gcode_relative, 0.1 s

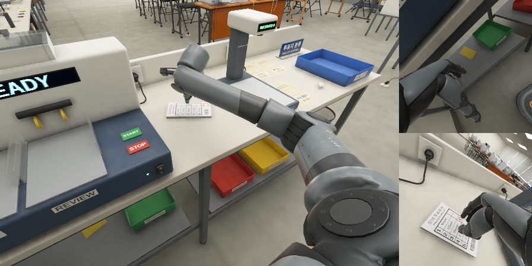R 708 -357 876, 7 4 -100, 86 -51 4, 18, tips 17 30 124, 25 65 125, 6 63 124, -14 64 121. L 332 280 710, -23 2 -97, -97 8 23, 96, tips 17 13 122, 29 -106 123, 6 -107 125, -18 -107 121. Head -32 42. Camera 121 -44 1283, 63 -39 -67, -53 -85 0

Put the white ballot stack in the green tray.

T1 G91 G1 X1.2 Y-0.1 Z-2.5 A0.0 B0.0 C0.0 S47.4
T1 M100 (thumb) 0.0 -5.6 0.1
T1 M100 (index) 0.6 7.0 -0.7
T1 M100 (middle) 0.0 5.6 -0.3
T1 M100 (ring) -0.5 6.0 0.1
